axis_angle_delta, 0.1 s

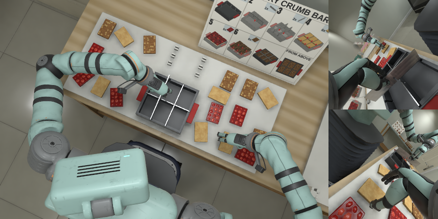R 344 -267 53, 0 0 -100, -5 100 0, 57, tips 12 5 105, 17 74 106, 3 74 105. L 401 32 111, 10 -8 -99, 4 100 -8, 0, tips 12 -34 104, 18 -44 105, 1 -43 105. Base. Camera 181 -77 1112, 16 7 -98, 41 -91 0

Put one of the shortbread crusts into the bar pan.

right position: 0.0 0.0 0.0; gripper: 5.7; thumb: 0.0 0.0 0.0; index: 0.0 0.0 0.0; middle: 0.0 0.0 0.0
left position: 0.0 0.0 -0.2; rotation: -0.94 -0.33 0.00 0.4; thumb: 0.4 -3.2 -2.0; index: -0.2 2.3 -1.4; middle: 0.3 1.3 -0.8
base: 0.0 0.0 0.0
